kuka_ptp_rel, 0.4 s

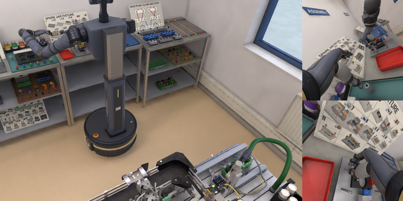R joints 78 -6 -97 79 -136 91 -76, 527 117 72, -3 -1 -100, 96 -27 -2, 7, tips 15 35 124, 24 57 125, 6 57 126, -10 43 56, -22 42 51. L joints 39 40 -6 63 102 -91 -76, 581 328 143, 15 -48 -86, -25 83 -50, 96, tips 15 12 123, 21 -106 124, 4 -106 125, -13 -107 122, -28 -104 102. Torso joints 727. Base. Camera -1597 701 1247, 61 -45 -65, -53 -84 8

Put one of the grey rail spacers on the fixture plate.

R: PTP_REL {A1 -0.78, A2 -0.41, A3 -0.75, A4 -1.12, A5 -0.57, A6 -0.99, A7 0.15}
R: GRIP(0.0)
R: SET_thumb({thumb_x 1.4, thumb_y 0.8, thumb_z 0.1})
